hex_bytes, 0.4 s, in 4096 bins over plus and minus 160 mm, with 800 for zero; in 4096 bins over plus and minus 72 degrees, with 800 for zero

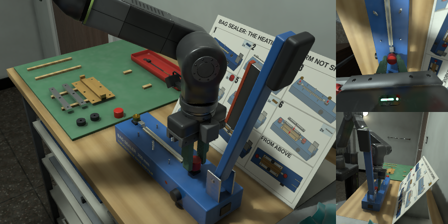R 58 485 552, 0 100 0, 80 0 60, 26. Base. Camera 571, 0 55 83, 100 -1 0

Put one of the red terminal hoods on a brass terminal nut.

7F67FC82F800800800FFF800800800
